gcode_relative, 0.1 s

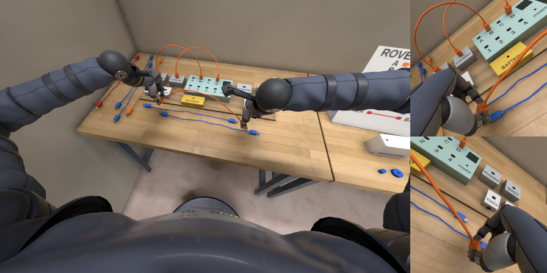R 447 -112 865, -13 9 -99, 97 -19 -15, 5, tips 15 32 124, 16 58 126, 7 45 64, -10 42 57, -22 41 52. L 537 226 866, -9 -7 -99, -98 20 7, 5, tips 15 -32 124, 16 -59 125, 7 -45 64, -10 -42 57, -22 -41 52. Base. Camera 118 5 1298, 51 4 -86, 8 -100 0

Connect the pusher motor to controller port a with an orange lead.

T1 G91 G1 X6.4 Y-1.6 Z2.1 A3.9 B-0.1 C-0.6 S0.0
T1 M100 (thumb) 0.0 0.8 -1.0
T2 G91 G1 X2.7 Y-5.8 Z2.2 A-3.6 B1.3 C0.9 S0.0
